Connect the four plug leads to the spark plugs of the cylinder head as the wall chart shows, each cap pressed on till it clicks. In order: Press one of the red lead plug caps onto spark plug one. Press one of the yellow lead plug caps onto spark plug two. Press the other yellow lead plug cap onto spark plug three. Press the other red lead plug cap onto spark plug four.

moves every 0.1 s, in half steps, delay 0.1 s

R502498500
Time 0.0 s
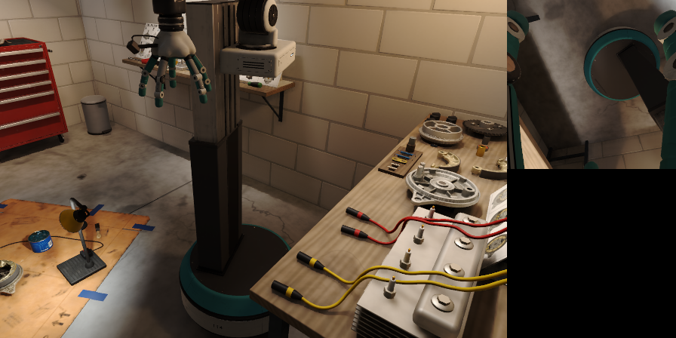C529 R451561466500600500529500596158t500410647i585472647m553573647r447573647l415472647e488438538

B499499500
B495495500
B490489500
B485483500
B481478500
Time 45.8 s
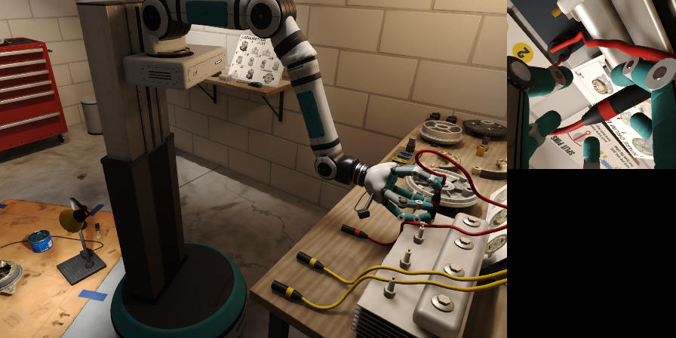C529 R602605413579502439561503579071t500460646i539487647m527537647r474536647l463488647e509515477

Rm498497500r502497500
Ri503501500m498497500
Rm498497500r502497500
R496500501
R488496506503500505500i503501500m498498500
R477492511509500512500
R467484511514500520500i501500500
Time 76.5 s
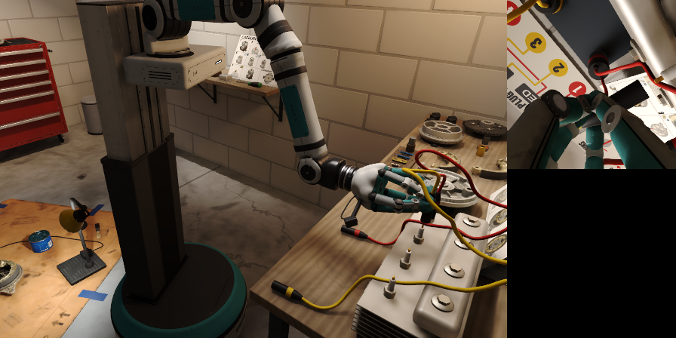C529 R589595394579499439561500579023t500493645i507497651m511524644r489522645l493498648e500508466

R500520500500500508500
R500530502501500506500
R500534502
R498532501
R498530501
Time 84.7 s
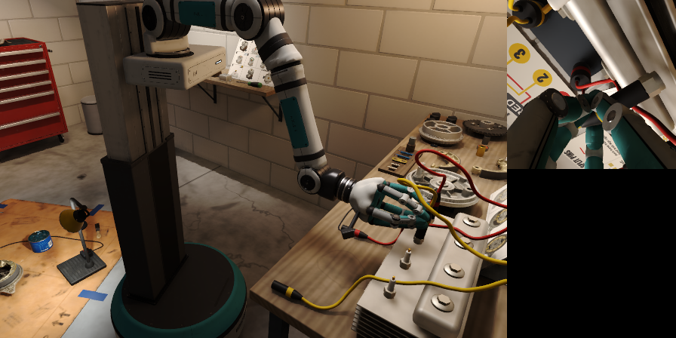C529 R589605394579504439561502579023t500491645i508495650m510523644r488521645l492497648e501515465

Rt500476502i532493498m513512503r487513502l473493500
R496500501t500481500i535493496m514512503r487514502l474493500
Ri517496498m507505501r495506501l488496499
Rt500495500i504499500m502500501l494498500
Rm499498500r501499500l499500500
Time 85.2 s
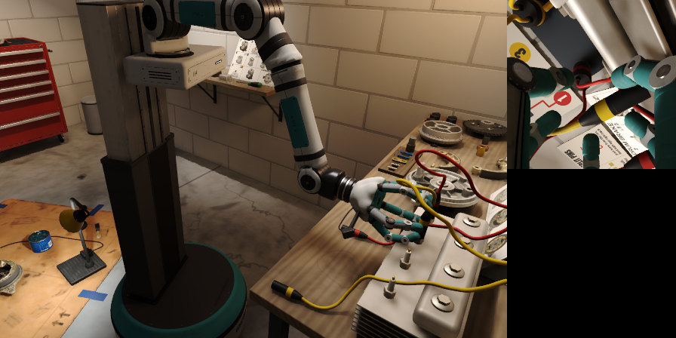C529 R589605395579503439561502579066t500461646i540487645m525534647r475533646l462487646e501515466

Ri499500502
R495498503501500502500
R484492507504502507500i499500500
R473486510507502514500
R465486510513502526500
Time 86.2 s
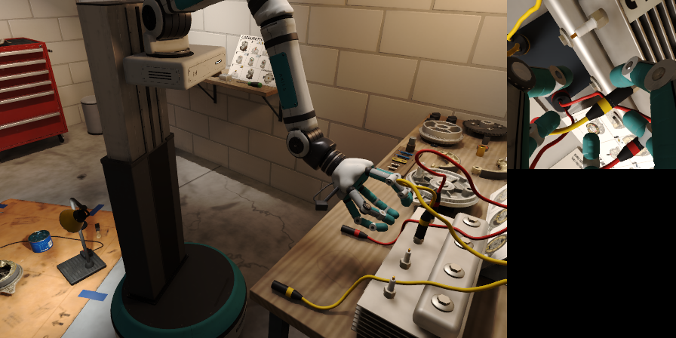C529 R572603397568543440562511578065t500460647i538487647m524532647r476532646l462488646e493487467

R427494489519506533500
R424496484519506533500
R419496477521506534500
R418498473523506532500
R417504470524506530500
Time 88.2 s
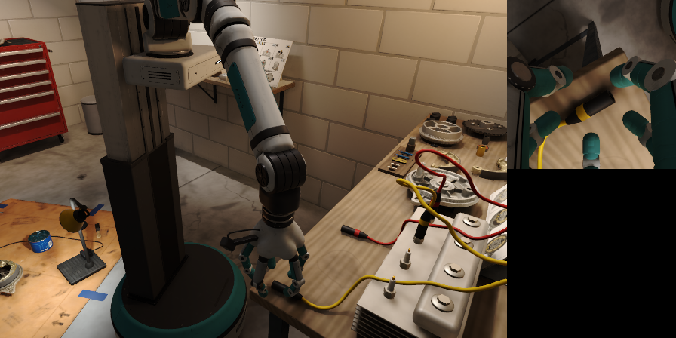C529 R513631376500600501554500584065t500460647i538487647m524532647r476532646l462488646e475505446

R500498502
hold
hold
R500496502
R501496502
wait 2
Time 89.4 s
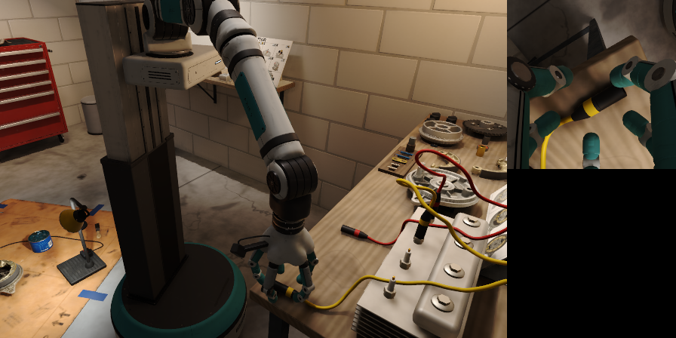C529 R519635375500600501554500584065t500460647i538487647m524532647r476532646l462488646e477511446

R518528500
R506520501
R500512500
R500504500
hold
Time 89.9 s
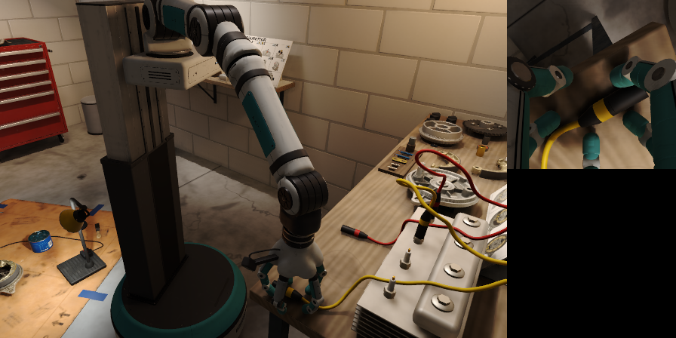C529 R522641374500600501554500584065t500460647i538487647m524532647r476532646l462488646e479522447

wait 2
Rt500504500i496501500m498497500r502498500l503501500
Rt500505500i495502500m497496500r503496500l504501500
Rt500505500i495502500m497496500l504501500
Rt500505500i495502500m497496500r503496500l504501500
Rt500505500i495502500m497496500r503496500l504501500
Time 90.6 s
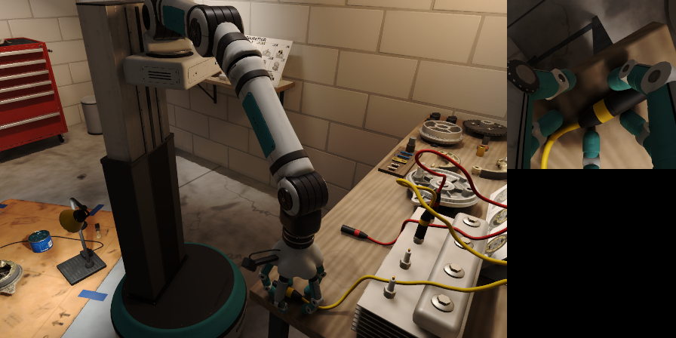C529 R522641374500600501554500584055t500465647i534489647m521529647r479529646l465489646e479522447

Rt500505500i495502500m497496500r503496500l504501500
Rt500505500i495502500m497496500r503496500l504502500
Rt500505500i495502500m497496500r503496500l504502500
Rt500505500i495502500m497496500r503496500l504502500
Rt500505500i494502500m500500499r503496500l504501500
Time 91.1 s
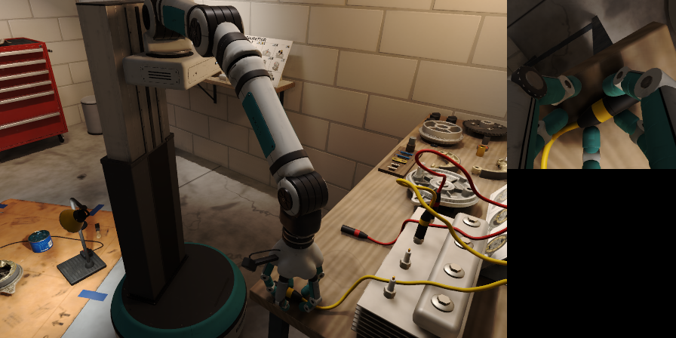C529 R522641374500600501554500584042t500473647i527491647m517524647r483524647l471491646e479522447

Rt500505500i494502499m501500499r503496500l504501500
Rt500505500i494503499r503496500l504501500
Rt500505500i494503499m501500500r501498500l504501500
Rt500505500i494502500r500501500l504501501
Rt500505500i494503499l504501500
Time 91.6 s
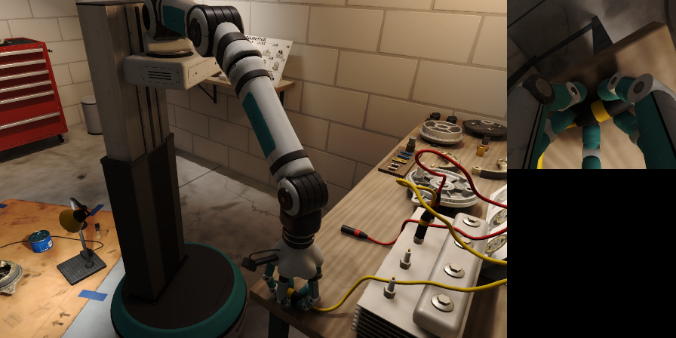C529 R522641374500600501554500584034t500480647i521492647m517525646r485520647l476492646e479522447

Rt500505500i494503499r500500499l505502500
Rt500505500i493503499l506502500
Rt500505500i494503499l505502500
Rt500506500i493504499l505502500
Rt500506500i493504499l506502499
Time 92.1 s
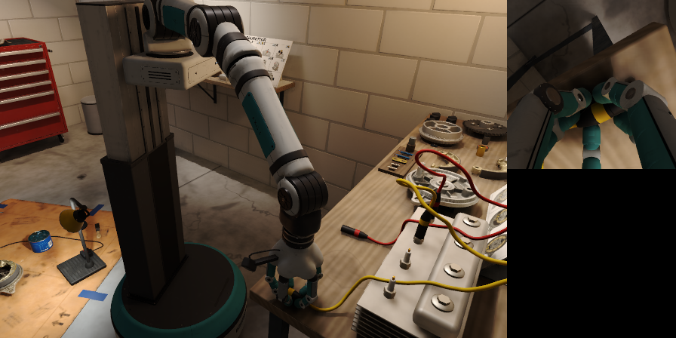C529 R522641374500600501554500584030t500488647i515493648m517525647r484522647l483494647e479522447

Rt500506500i493504499r500499500l506502499
Rt500506499i492505498r500499500l507502499
Ri490505500l506502499
Rl507503499
Ri490504499l508503499
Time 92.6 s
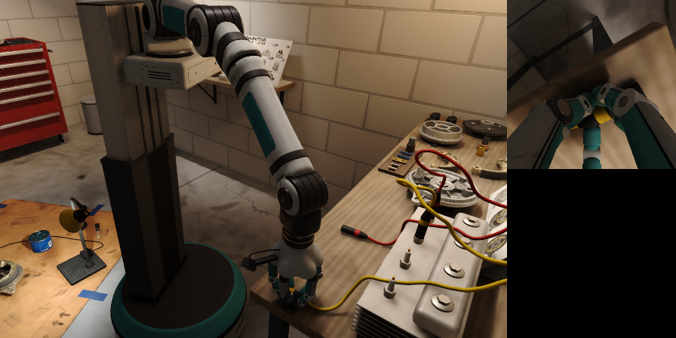C529 R522641374500600501554500584028t500493648i512495651m517527647r484523647l487496648e479521447

Rt500508495i484506490m495491496r506490495l512504493
Rt500520486i468512474m486477487r516477485l527508479
Rt500529477i456515456m478466475r523467472l538512463
R499490504t500530475i454516452m477465472r524465469l540512460
R500466502497502497500i455515455r522465470l538511462
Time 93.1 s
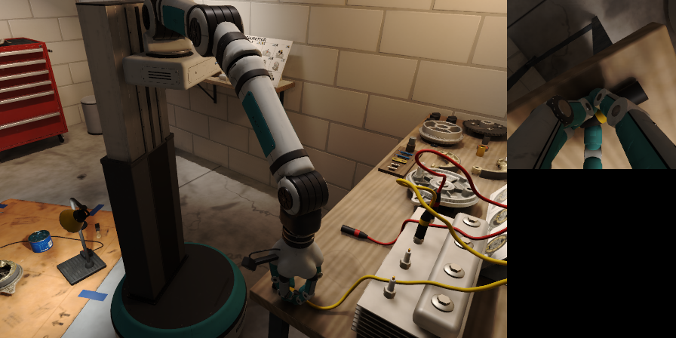C529 R522641374499600501554500584022t500497645i509497650m514524645r487522646l490498647e479521447

R503436503491504494500t500528477m483467475
R507410506484506490500i456514455m484466475
R512400509478508487500
R518406510473510482500
R524416512472510479500m485466475r521465470
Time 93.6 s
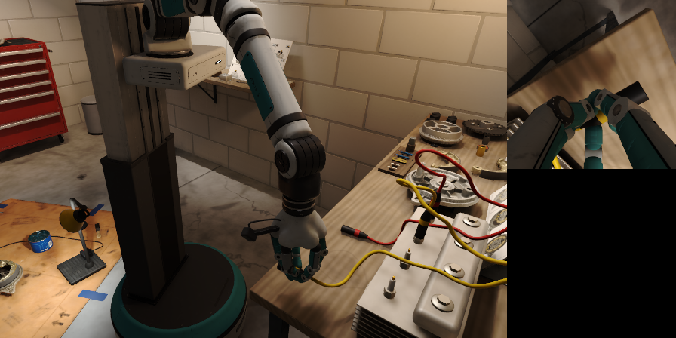C529 R525621375508599486559506581020t500497645i509497650m512524645r487521646l491498646e478492452

R530422513472508477500
R536430514473508475500m485465475r520464470
R538438515473506473500
R541446516473504473500m486465475
R544452512473504473500
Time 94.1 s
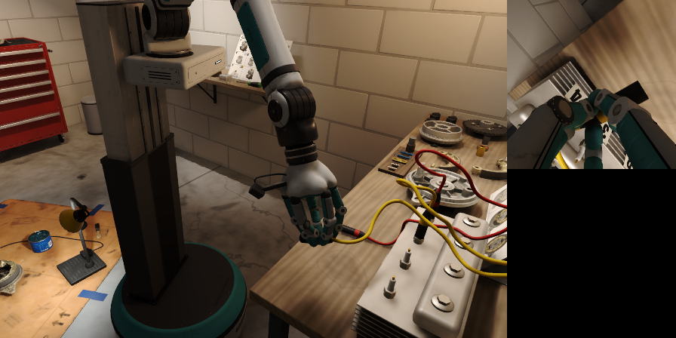C529 R534603377526589463566512574020t500497645i509497650m512524645r487521646l491498646e476475460

R547458511474504471500
R551466512476502472500
R551474510476498472500m487465475r519464470
R550478507474494471500i456515456
R548484505476492472500m487464475
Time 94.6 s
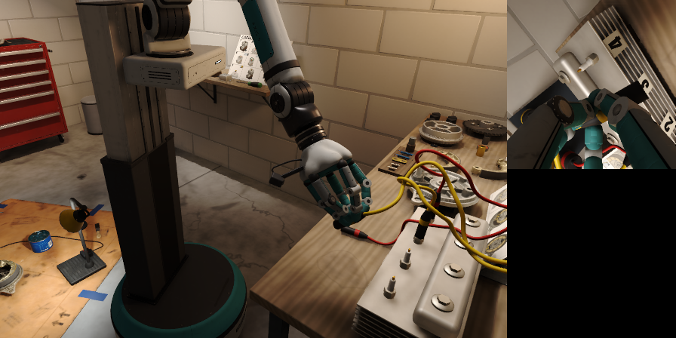C529 R550592379548565441570512570020t500497645i509496650m512524645r487521646l491498646e480472466

R548492505478492470500
R549498503479492468500m488464475r518464470
R543504500479492468500
R538506495479490468500
R537510492481490467500
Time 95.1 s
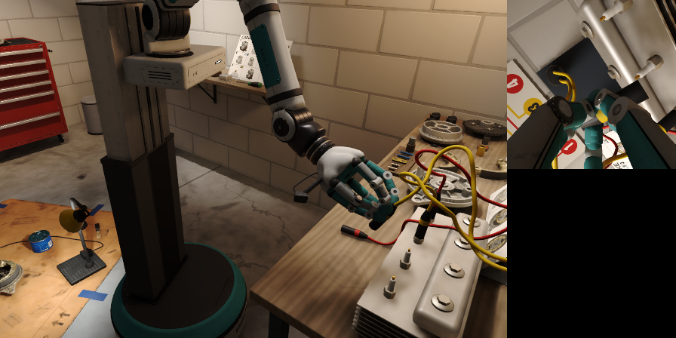C529 R562590379565539435568507573020t500497645i509496650m512524645r488521646l491498646e485481463

R533512491481492467500m489464476r517464471
R529516490481492467500
R525518489484490470500
R520518492487492476500
R513512495489496485500
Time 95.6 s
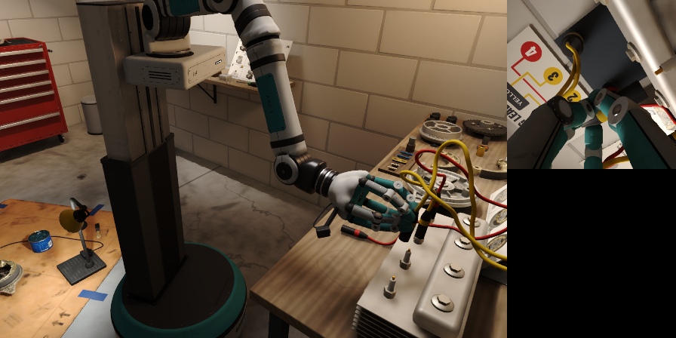C529 R572594376578507438562500578020t500497645i509496650m512524645r488521646l491498646e489503456

R506504499496498493500m490464476
R500498500499500498500r516464472
Ri456516456m490463476
hold
Rm491463476
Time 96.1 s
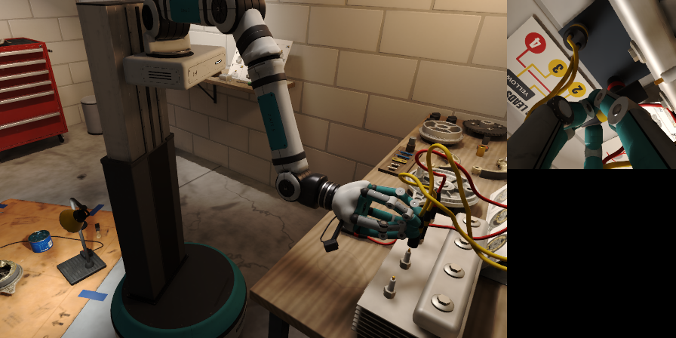C529 R574595375579498439561500579020t500497645i509496650m512524645r488521646l491498646e490511455

R498500501r515463472
R498504501499500504500
R500512502501500506500
R499524504m492463476
R499532504500500502500
R500532502r514463472
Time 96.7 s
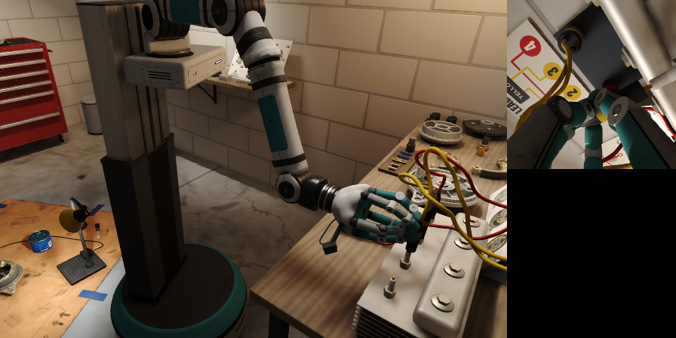C529 R574599375579501439561501579020t500497645i509496650m512524645r488521646l491498646e490512455

R500526502
R501532504m493463477
R501530502
R499532504i456515455m482468475r523467471
hold
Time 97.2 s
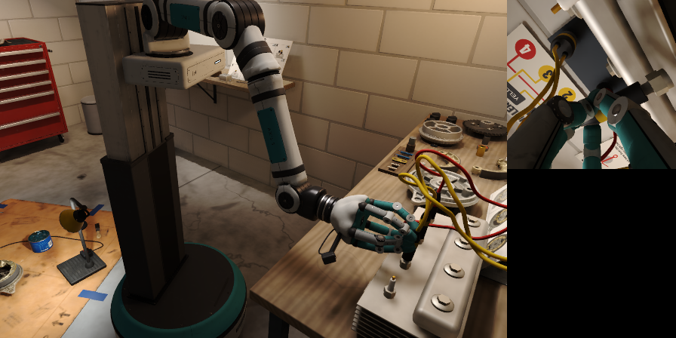C529 R574604375579499439561502579020t500497645i509496650m511523644r486520646l491498646e490519455

R499512504
R499504504
R499498504
R499494504m483467474
Rr521466471
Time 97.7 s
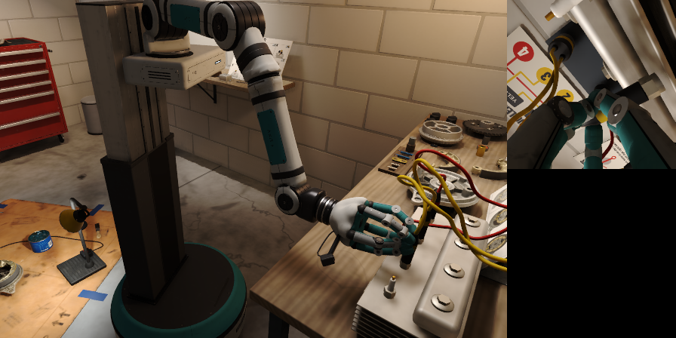C529 R574606375579500439561502579019t500497645i509496650m511524644r488521646l491498646e490519455

hold
Ri456515455
hold
Rt500516489i471510479m489480488r513479487l524507482
Rt500502499i497501499m499498499r501498499l503501499
R499496504t500499500i501500499m500501500r499500500l499500500
Rm501501500
Rt500500499i500501498r500500499l501500499
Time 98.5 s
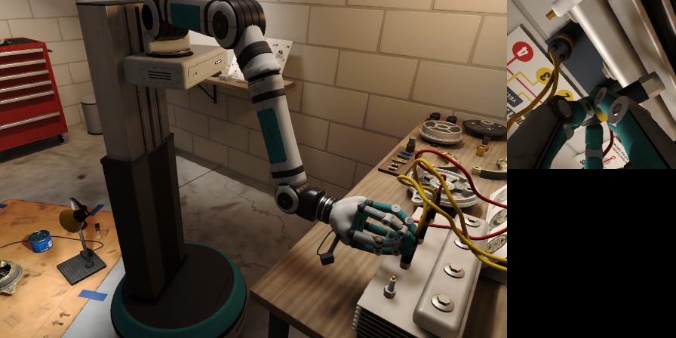C529 R574605376579501439561502579023t500495646i512495651m511525645r487523646l488497648e490518455

Rt500499499i500501498m501500500r499500500l501500499
Rt500496500i503500498m503503500r497503500l498499499
Rt500488501i508499497m509507501r493506500l493497499
Rt500484501i514497495m513510501r491509500l490496499
Rt500481502i518496495m512510502r491509501l488496500
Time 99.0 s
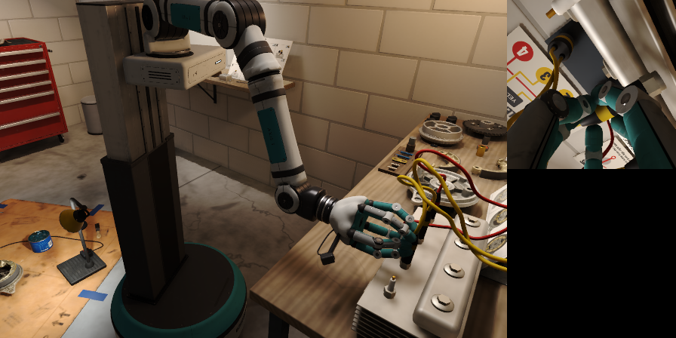C529 R574605376579501439561502579030t500491645i515494648m514528645r485525646l485496647e490518455

Rt500483501i520496496m510509501r492509501l488496500
Rt500486500i512497500m508509500r492509500l488496500
Rt500487500i508497503m508509500r492510500l488496500
Rt500490500i505498503m506507500l490496500
Rt500494500i504498503m503504500r497504500
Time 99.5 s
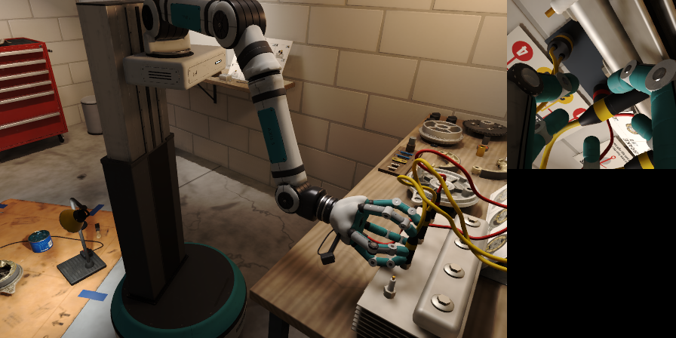C529 R574605376579501439561502579076t500464647i536489645m531543646r471540647l467490646e490518455

Ri504498502m501501500r499501500
Rm499499500r501499500
Rm499498500r501498500
R495496505501500502500m498497500r502498500
R487492513506502508500r502497500
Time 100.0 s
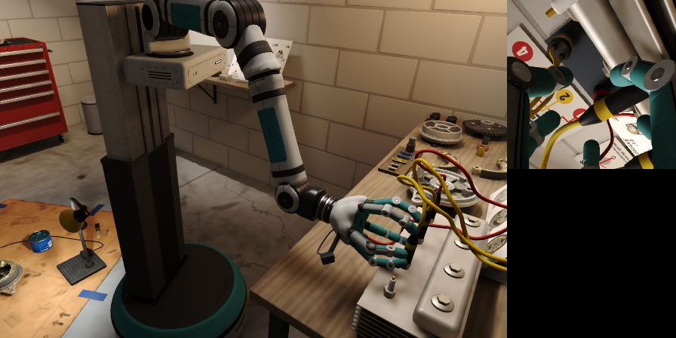C529 R574605376579502439561502579081t500460647i539487648m532544647r470541647l462487646e490517455

R480486522513504513500i500500499m498497500
R479484528519504523500i499501499r502497500
R478484532522506528500m498497500
R479484536524506530500i499501500m498497500r502497500
R482486543524504530500m498497500r502497500
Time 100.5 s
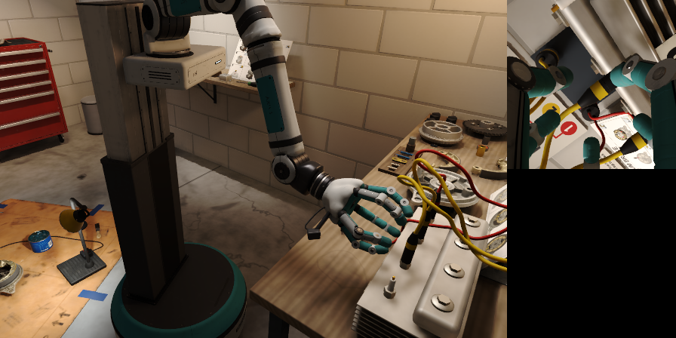C529 R568603383573529438564501576075t500460647i539487647m530540647r473538647l462487646e490496459

R483488545524504530500m498497500r502497500
R485492548524504530500
R488494553526504531500m498497500r502498500
R491496557526502531500m498497500r502497500
R493500558526500529500m498497500
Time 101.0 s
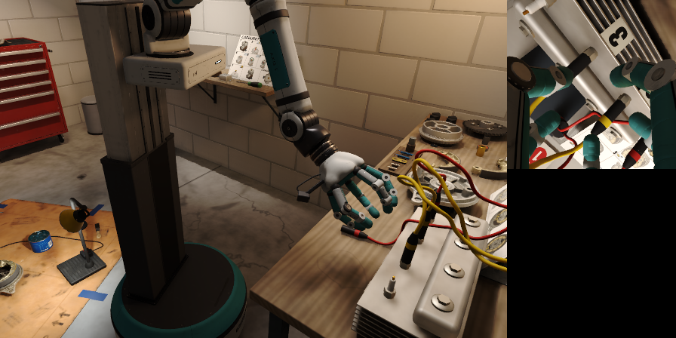C529 R564603397558562447566502575069t500460647i538488647m527537647r475534647l462487646e489478469

R493504556526498529500m498498500
R496510554526496529500m498498500
R498514551526494529500m498498500
R499520549524492530500m498498500
R498522545522490530500m499498500
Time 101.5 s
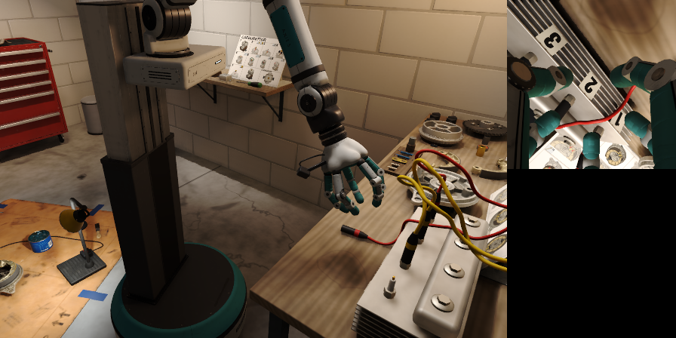C529 R563607412539586466563502578065t500460647i538488647m524534647r476532647l462487646e490473475

R498530543522490530500
R501536539524490530500
R502542533522490530500
R500550529522490530500
R498558524522490530500
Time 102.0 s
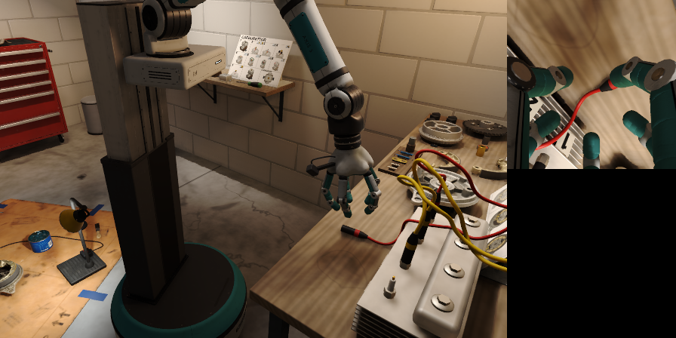C529 R563617422517598486555502583064t500460647i538488647m524532647r476532647l462487646e495480474

R500560518521492525500
R499556512514496518500
R499540506508498510500
R499516504
hold
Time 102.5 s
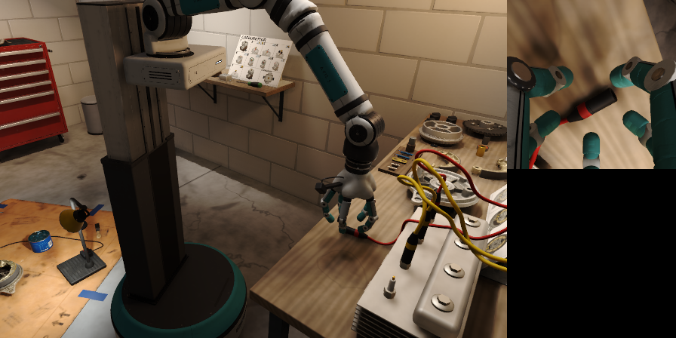C529 R562631426500600501551500586064t500460647i538488647m524532647r476532647l462487646e502499471

R498498501
R498500500500500500500
hold
hold
hold
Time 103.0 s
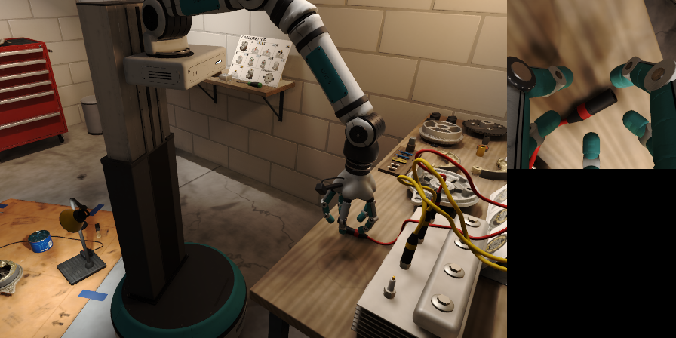C529 R563632426500600501551500586064t500460647i538488647m524532647r476532647l462487646e502500471

R508502500
R519510498
R530520495500502500500
R536528494500504500500
R530530497
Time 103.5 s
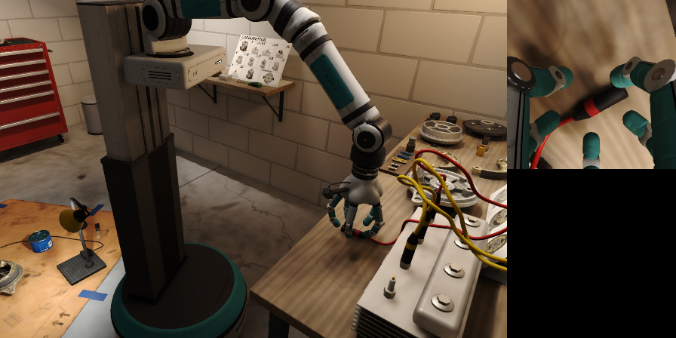C529 R569636425499600501552500585064t500460647i538488647m524532647r476532647l462487646e505509471

R516526500
R504518501
R498512501
hold
R498500500
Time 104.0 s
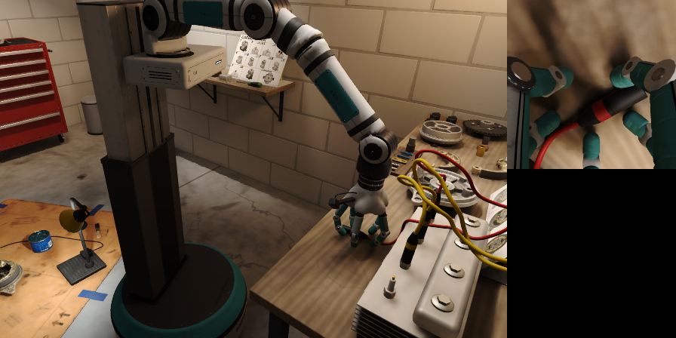C529 R571641425499600501552500585064t500460647i538488647m524532647r476532647l462487646e506515472

hold
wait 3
Rt500503500i496501500m498497500r502497500l503501500
Rt500505500i495502500m497496500r503496500l504502500
Ri495502500m497496500l504502500
Rt500505500i495502500m497496500r503496500l504502500
